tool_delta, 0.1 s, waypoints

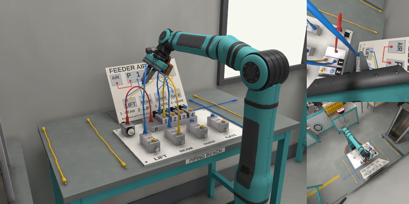R -53 392 1361, -55 83 -12, -72 -40 56, 12. Camera 623, -1 35 94, 100 3 0

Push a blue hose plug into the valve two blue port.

R472453475508506545489
